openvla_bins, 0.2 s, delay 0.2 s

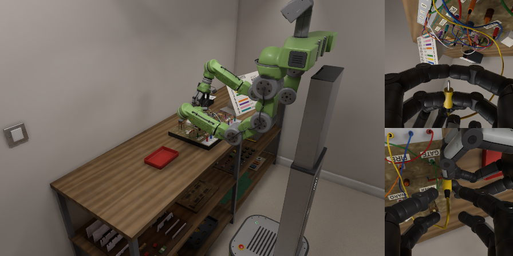R 41 -144 1702, -31 90 30, -62 5 -79, 24, tips 18 -20 146, 18 20 146, -18 20 146, -18 -20 146. L 62 -92 1699, 39 -1 92, -91 15 39, 0, tips 18 6 130, 18 -5 130, -18 -12 128, -18 11 129. Base. Camera 921, 0 -89 -47

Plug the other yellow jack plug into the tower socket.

129 127 128 128 128 128 51 128 128 128 128 128 128 128 128 128 128 128 128 128 128 128 128 128 128 0 128 128 128 128 128 128 128 128 128 128 128 128 128 128 128
